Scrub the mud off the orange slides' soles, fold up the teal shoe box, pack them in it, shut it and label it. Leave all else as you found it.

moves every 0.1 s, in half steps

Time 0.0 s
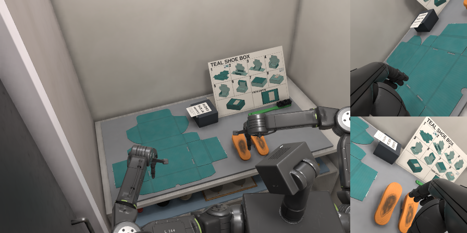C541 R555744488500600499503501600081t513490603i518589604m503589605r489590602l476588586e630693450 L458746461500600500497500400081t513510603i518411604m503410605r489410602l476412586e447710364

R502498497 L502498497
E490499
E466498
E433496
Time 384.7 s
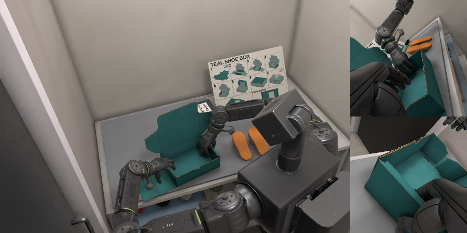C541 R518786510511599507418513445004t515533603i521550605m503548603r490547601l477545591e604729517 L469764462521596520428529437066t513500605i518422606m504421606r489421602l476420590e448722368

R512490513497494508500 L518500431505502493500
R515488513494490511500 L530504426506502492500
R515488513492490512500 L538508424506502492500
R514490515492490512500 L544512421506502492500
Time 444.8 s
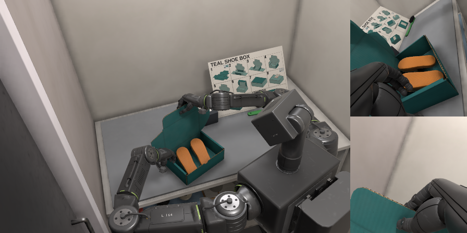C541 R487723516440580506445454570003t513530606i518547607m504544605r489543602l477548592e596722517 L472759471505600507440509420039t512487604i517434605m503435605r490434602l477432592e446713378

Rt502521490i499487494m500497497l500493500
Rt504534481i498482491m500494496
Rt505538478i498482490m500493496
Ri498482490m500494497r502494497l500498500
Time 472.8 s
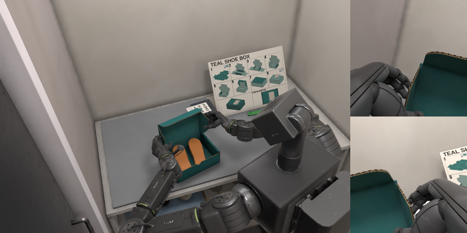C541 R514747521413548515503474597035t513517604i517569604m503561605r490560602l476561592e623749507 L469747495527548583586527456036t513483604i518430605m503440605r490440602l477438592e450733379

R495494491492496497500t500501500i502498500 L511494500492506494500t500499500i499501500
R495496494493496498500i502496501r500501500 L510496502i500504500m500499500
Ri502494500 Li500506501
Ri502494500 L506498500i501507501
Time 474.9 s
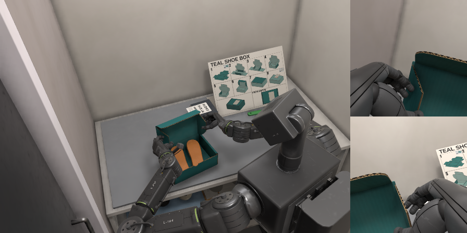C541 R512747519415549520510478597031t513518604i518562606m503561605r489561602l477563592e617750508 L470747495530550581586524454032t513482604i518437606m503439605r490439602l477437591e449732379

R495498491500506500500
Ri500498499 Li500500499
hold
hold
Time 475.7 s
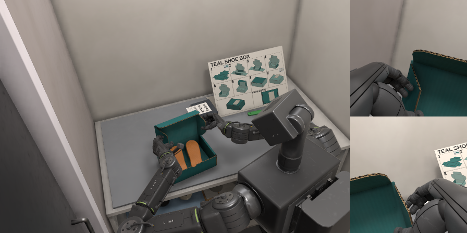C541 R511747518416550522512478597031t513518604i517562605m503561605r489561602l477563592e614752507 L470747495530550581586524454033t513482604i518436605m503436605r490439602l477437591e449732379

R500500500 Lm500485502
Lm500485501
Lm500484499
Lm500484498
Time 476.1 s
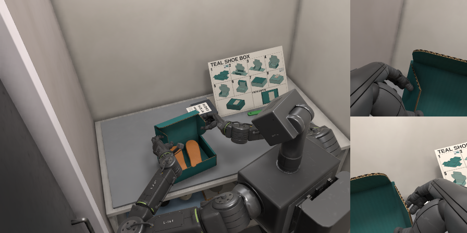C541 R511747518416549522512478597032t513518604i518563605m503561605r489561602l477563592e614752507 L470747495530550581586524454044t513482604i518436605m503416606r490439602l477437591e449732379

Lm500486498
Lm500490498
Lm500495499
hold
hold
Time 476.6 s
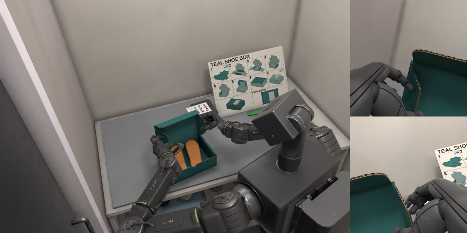C541 R511747518416550522512478597032t513518604i518563605m503561605r489561602l477563592e614752507 L470747495530550581586524454050t513482604i518436605m503403604r490439602l477437591e449732379

L501498499497504497500
L500498497495506491500
R501498499500498500500i500498500 L497496497492510486500
R501498499500496500500 L496494496489512480500
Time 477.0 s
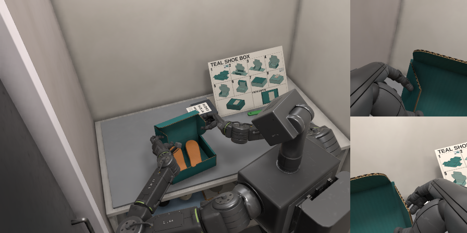C541 R511747518416550521512478597032t513518604i518563605m503561605r489561602l477563592e614752507 L470747495536550579585518450050t513482604i518436605m503403604r490439602l477437591e449731379

R503498497501494501500 L493492495485514475500
L493492493484516474500
R501498499500494500500i500499500 L493490493483518475500
R501498499500494500500 L493492493485520478500
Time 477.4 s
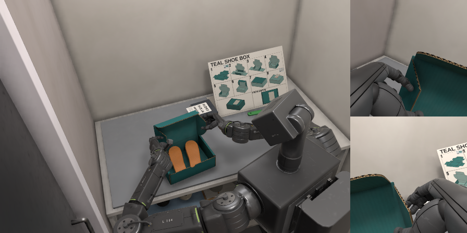C541 R511747518415549519509478597031t513518604i518562605m503561605r489561602l477563592e616752507 L469746494550551570581500442050t513482604i518437605m503403604r489439602l477437591e448725377

R501498501500494500500 L492492494487522480500
R503498500500494500500 L489492494487522480500
R503498500500494500500 L489492494488522481500e494454503
R503498500 L489492494489520483500
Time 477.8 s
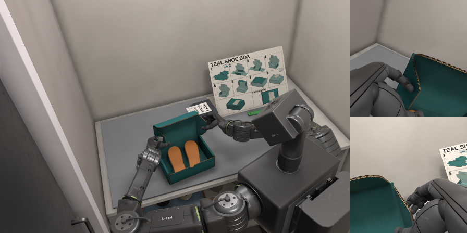C541 R511747519415549516506478597031t513518604i518562605m503561605r489561602l477563592e617751507 L468745493564549559572487432050t513482604i518437605m503403604r489439602l477437591e447718376

R503498500500494500500 L489494494492520486500
R503500500 L490496495493520487500
R503500500501494499500i500499500 L490496495496522490500
L492496497498524489500
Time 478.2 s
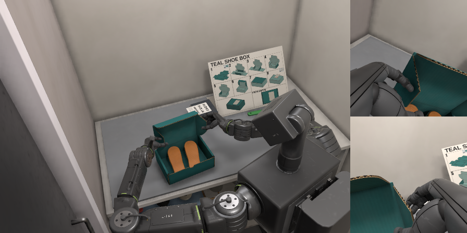C541 R511747519414550514503478597031t513518604i517562605m503561605r489561602l477563592e619750507 L466745492574547549563479425049t513482604i518438605m503403604r489439602l477437591e446715377

R503500500500494500500 L492496497499526490500
R503500500500494500500 L492498497499526490500
R503500500500494500500 L490498498502526493500
R501498499501494501500 L492498500503526494500
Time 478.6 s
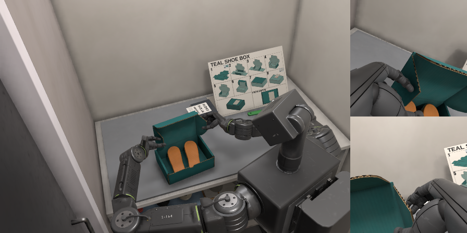C541 R512747519414550511500478597031t513518604i517562605m503561605r489561602l477563592e620750508 L464744491582543537550476417049t513482604i518438605m503403604r489439602l477437591e447719380

R503498500501494501500 L492498500504526496500
R503500500500494500500 L493498498504524496500
R504500502500494500500 L494498497503520497500
L496498498501516499500
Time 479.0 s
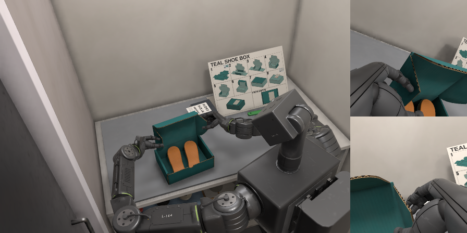C541 R512747519414549509497477597031t513518604i517562605m503561605r489561602l477563592e622749508 L463744491587540527538477411050t513482604i518438605m503402604r489439602l477437591e447722383

R501498499500496500500 L499500499501510499500m501501500
L500500500500508500500m502502501
L503500500500504500500m503503501
Lm503503502
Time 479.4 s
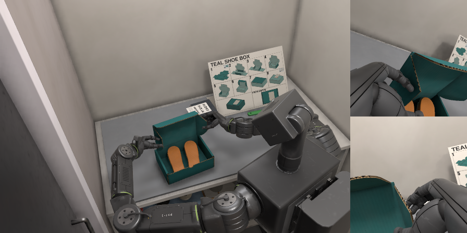C541 R512747519413550507496478597031t513518604i517562605m503561605r489561602l477563592e623748508 L462745491589540523535477409049t513482604i518438605m503403604r489439602l477437591e447723385

L504498499
Ri501500501 Lm502504502
hold
hold
Rt497485500m500493502 Lm500502499
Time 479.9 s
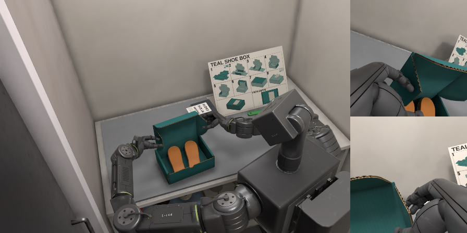C541 R512747519413550507496478597032t513517604i518563606m503561605r489561602l477563592e623748508 L462745491589540524535477409049t513482604i518438605m504404605r489439602l477437591e447723385

Rm501488497 Lm500501498
Rt498488500m501487496 Lm499500498
Rm501487494 Lm499498498
Rm500488493 Lm499497500
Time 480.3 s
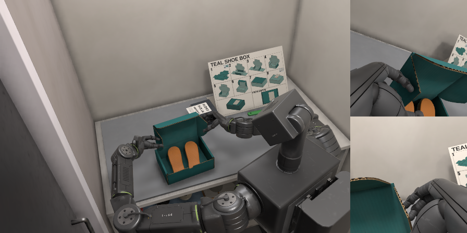C541 R512747519413550507495478597038t510503604i518562606m504546601r489561602l477563592e623748508 L462744491589540523534477409049t513482604i518438605m503404603r489439602l477437591e447723385

Rm500488493 Lm500498501
Rm501489493
Rm501491495 Lm500501501
Rm501492497
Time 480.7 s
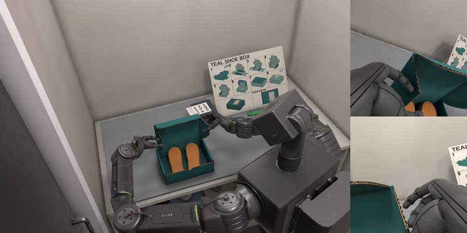C541 R512747519413550507495477597033t510502604i518562606m504534594r489561602l477563592e623748508 L462744491589540523534477409049t513482604i518438605m503403604r489439602l477437591e447723385

Rm500496501
Rm500500503
R501500499t500502500m500507506
R501500499t500501500m501511507
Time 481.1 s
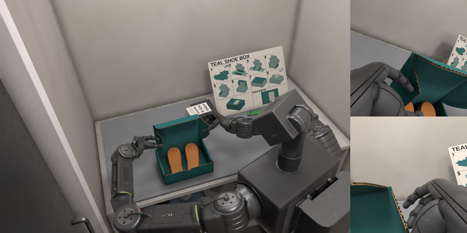C541 R512747519413550507495477597034t510502604i518562606m504536598r489561602l477563592e623748508 L462744491589540523534477409049t513482604i518438605m503403604r489439602l477437591e447723385

Rm501510505
Rm501508501
Rm499504499
Rm499498497
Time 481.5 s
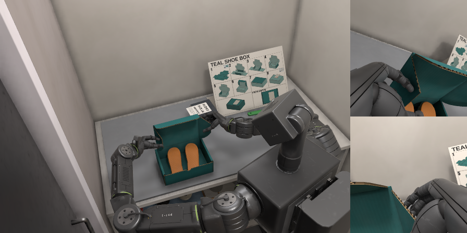C541 R512747519413550507495477597038t510503604i518562606m505545600r489561602l477563592e623748508 L462744491589540523534477409049t513482604i518438605m503403604r489439602l477437591e447723385

Rm499491493
Rm500489492
Rm501490494
Rm501492498
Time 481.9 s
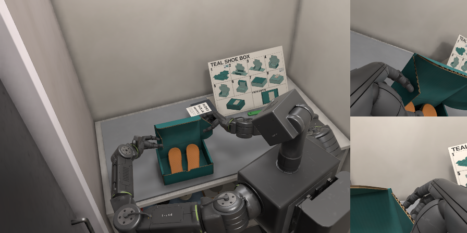C541 R512747519413550507495477597034t510502604i518562606m504536594r489561602l477563592e623748508 L462744491589540523534477409049t513482604i518438605m503403604r489439602l477437591e447723385

Rm501493499
Rt500501500m500496501
Rm500501503
Rm500506505
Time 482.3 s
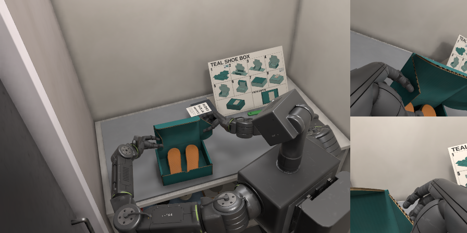C541 R512747519413550507495477597033t510502604i518562606m504534597r489561602l477563592e623748508 L462744491589540523534477409049t513482604i518438605m503403604r489439602l477437591e447723385

Rt500502501m501510505
Rt500503501m500508502
R500498500t500501500m499505499 L503498497
R499498501500502500500t500499500m499499497 L504498496500498500500
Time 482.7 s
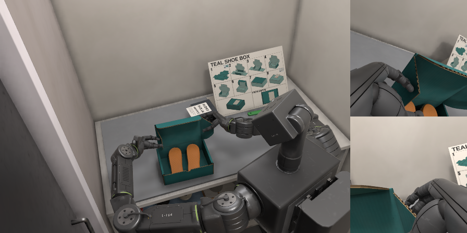C541 R512747519413550507495477597036t511504605i518562606m504543600r489561602l477563592e623748508 L462744491589540523534477409049t513482604i518438605m503403604r489439602l477437591e447723385

R494498503500504500500m500495497 L505498493
R491498502m500492496 L505500490500496500500
R490498504500506500500t500499499m501491496 L506500489
R488498505500506500500m500491496 L506498489500496500500e499492487
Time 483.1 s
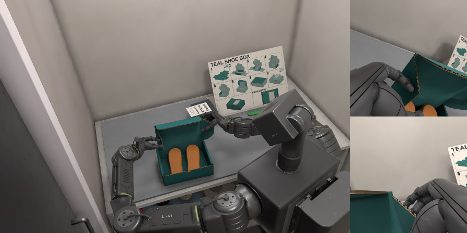C541 R510747520414550510498478597034t511502604i518562606m504535596r489561602l477563592e620749508 L463745489588540525536477410049t513482604i518438605m503403604r489439602l477437591e447723383

R487498507500506500500t500499499m500493498 L506498489500496500500
R486498505499506501500t500500499m500498500 L503498489500496500500
R488500505t499500500m500503502 L503498492
R491498502501504501500t499501501m499509504 L503498492500498500500
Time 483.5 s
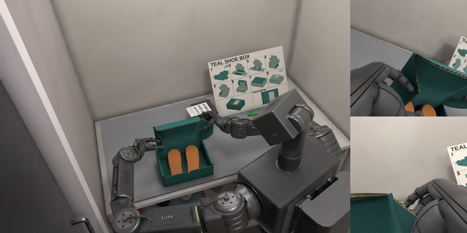C541 R508747521414550512501478598034t510502604i518562606m504534597r489561602l477563592e617750508 L463744488588540527538477411049t513482604i518437605m503403604r489439602l477437591e447721381

R494498503501504501500t499501501m499508502 L505498493500498500500
Rm499506501
Rt501500500m500500499 L504498496
Rm501498499
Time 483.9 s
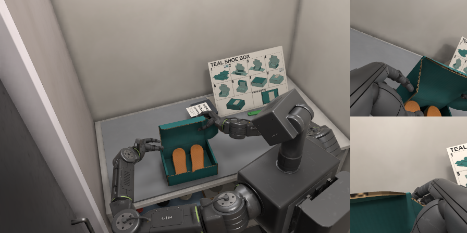C541 R507747521414549514503478597036t510503604i518562606m504540598r489561602l477563592e615750508 L463744487587540528539476411049t513482604i518437605m503403604r489439602l477437591e447721380

Rm501497499
hold
hold
R504498499t502509500i499505499m499526508r500507500l500507500 L495498494503504503500i500502500m500512501
R509500498 L488498487504508507500m500518501
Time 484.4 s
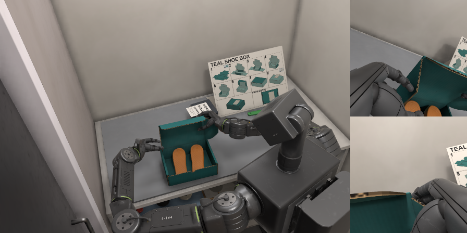C541 R507747521414549514503478597037t511504604i518563606m505544600r489563602l477565592e615750508 L463744487587540527539477411048t513482604i518437605m503406605r489439602l477437591e447721380

R514500495e511492503 L480498481507512510500m500516500
R517500495i500502500m499510501 L474496478508516512500m500511500
R521500494 L475496476509520513500m500512500
R523500495 L482496478511522515500m500512500
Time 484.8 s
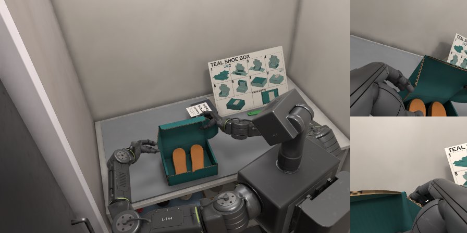C541 R509747521414549514503478597043t512511604i518567605m503566605r489568602l477570592e618750508 L459744484587544522532483407037t513482604i518439605m503426605r489439602l477437591e447722379

R524500494 L494498481511524515500m500512500
R524500494m500501500 L502498485511524515500t500497500i500501500m500499500
R523502492 L506500483514524515500t501488498i500506500m500499500
R523502492 L511504482515526513500t500501500i500500501m500504500
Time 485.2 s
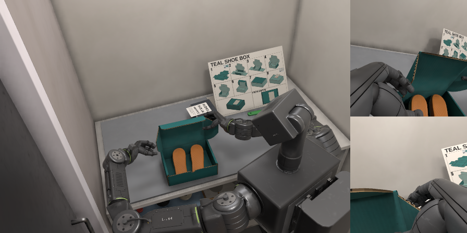C541 R513747520414549514503478597044t512511604i518568605m503567605r489568602l477570592e621749507 L458744481585550513520491402029t513478604i518441605m503432605r489439602l477437591e447723380

R521502494 L511508482518528513500t500496499i500502500m500505500
R521502494 L511510482518530513500t499507501i500497500m500505500
R520504495 L511510482519530515500
R520506495 L512510481519532515500
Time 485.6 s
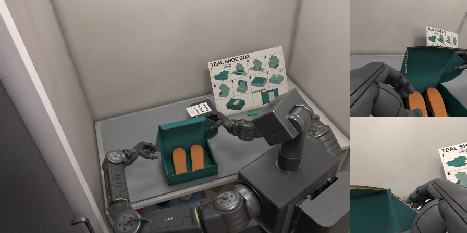C541 R516748519414549514503478597044t512511604i518568605m503568605r489568602l477570592e625749507 L459746477583556505504503400029t513481604i518440605m503438605r489439602l477437591e448725382

R521508497 L511512482519532515500t500502500
R521508494 L512510483519532515500e502504520
R521508494 L512512486519532515500
R519508494 L512512489521532516500
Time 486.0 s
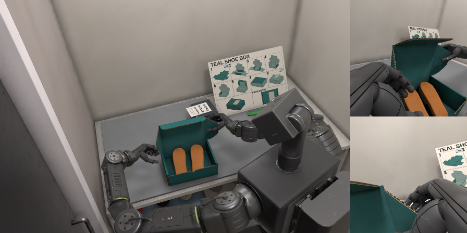C541 R519749518414549514503478597044t512511604i518568605m503568605r489568602l477570592e628749506 L460749475578563497486513402031t512482604i518439605m503439605r489439602l477437591e448726384

R519508494 L510512491521532516500
R516508494 L509512495519532518500
R516508494 L511512498519532518500
R513506493 L511512500519530521500
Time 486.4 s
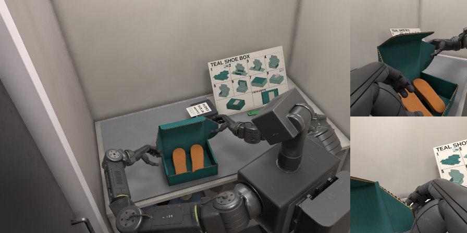C541 R522751518414549514503478597044t512511604i518568605m503568605r489568602l477570592e631749505 L461751473570571491466522408031t512483604i518439605m503439605r489439602l477437591e448727388

R513506493 L513512502520530522500
R513506493 L511510500519530523500e500494527
R513508493 L513512502520530525500e499486525
R510510493 L514512503520530525500
